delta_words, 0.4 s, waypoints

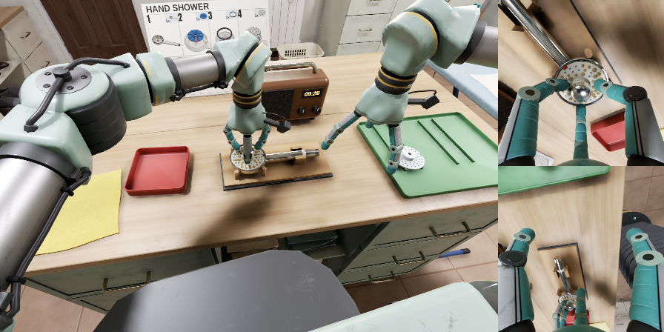R 256 391 390, 1 100 0, -50 1 -87, 142, tips 0 -82 147, 71 41 147, -71 41 147. L -5 454 433, 0 100 0, 2 0 -100, 46, tips 0 31 147, 27 -15 146, -27 -15 146. Base. Head -15 50. Camera 532, 0 77 64, 100 0 0

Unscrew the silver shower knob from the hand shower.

R right 0 L down 4 tipaway 0 close 5t500495499i497502500m503502500 E500500
